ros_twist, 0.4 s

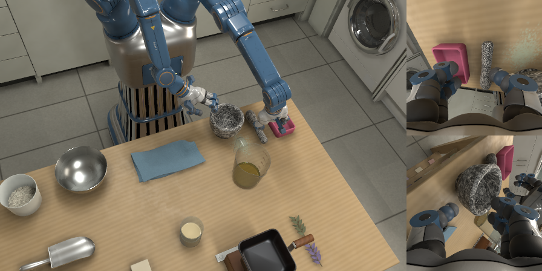R 507 40 122, 35 62 -70, 36 61 71, 48, tips 0 -36 116, 15 34 117, -15 34 117. L 634 248 104, -8 21 -97, -1 -98 -21, 46, tips 0 35 116, 15 -33 117, -15 -33 117. Camera 1215 -389 1238, -46 28 -84, 40 91 9

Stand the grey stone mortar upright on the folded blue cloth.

right_twist: {linear: {x: 0.014, y: 0.032, z: -0.083}, angular: {x: -0.03, y: -0.01, z: 0.00}}
right_gripper: {position: 0.043}
right_thumb: {thumb_x: 0.000, thumb_y: 0.010, thumb_z: 0.000}
right_index: {index_x: 0.000, index_y: -0.010, index_z: 0.000}
right_middle: {middle_x: 0.000, middle_y: -0.009, middle_z: 0.000}
left_twist: {linear: {x: 0.000, y: 0.000, z: 0.000}, angular: {x: 0.00, y: 0.00, z: 0.00}}
left_gripper: {position: 0.046}
left_thumb: {thumb_x: 0.000, thumb_y: 0.000, thumb_z: 0.000}
left_index: {index_x: 0.000, index_y: 0.000, index_z: 0.000}
left_middle: {middle_x: 0.000, middle_y: 0.000, middle_z: 0.000}
